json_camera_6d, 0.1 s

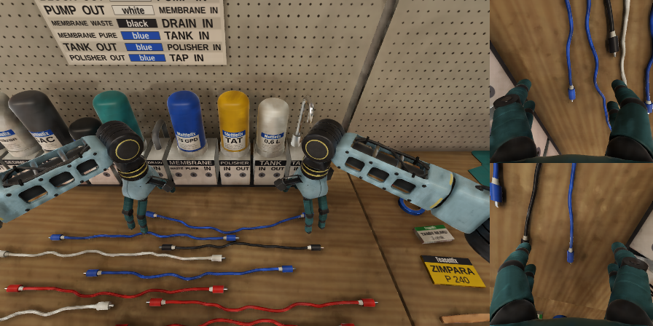R 153 112 604, 0 71 71, -31 -67 67, 112, tips 19 -66 131, 19 66 131, -19 66 131, -19 -66 131. L -244 113 604, 0 70 71, -31 68 -67, 112, tips 19 66 131, 19 -66 131, -19 -66 131, -19 66 131. Base. Head 0 45. Camera 569, 0 -71 -71
{"right": {"position": [0.153, 0.112, 0.604], "rotation": [-0.952, 0.214, -0.221, -0.307, -0.673, 0.672], "gripper": 0.112, "thumb": [0.019, -0.066, 0.131], "index": [0.019, 0.066, 0.131], "middle": [-0.019, 0.066, 0.131], "ring": [-0.019, -0.066, 0.131]}, "left": {"position": [-0.244, 0.113, 0.604], "rotation": [0.950, 0.220, -0.220, -0.311, 0.677, -0.666], "gripper": 0.112, "thumb": [0.019, 0.066, 0.131], "index": [0.019, -0.066, 0.131], "middle": [-0.019, -0.066, 0.131], "ring": [-0.019, 0.066, 0.131]}, "base": [0.000, 0.000, 0.000], "head": [-0.001, 0.785]}

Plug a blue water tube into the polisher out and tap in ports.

{"right": {"position": [0.153, 0.115, 0.607], "rotation": [-0.952, 0.214, -0.221, -0.307, -0.674, 0.672], "gripper": 0.094, "thumb": [0.019, -0.054, 0.131], "index": [0.019, 0.054, 0.131], "middle": [-0.019, 0.054, 0.131], "ring": [-0.019, -0.053, 0.131]}, "left": {"position": [-0.244, 0.117, 0.608], "rotation": [0.950, 0.220, -0.220, -0.311, 0.677, -0.666], "gripper": 0.094, "thumb": [0.019, 0.054, 0.131], "index": [0.019, -0.054, 0.131], "middle": [-0.019, -0.054, 0.131], "ring": [-0.019, 0.054, 0.131]}, "base": [0.000, 0.000, 0.000], "head": [0.000, 0.782]}
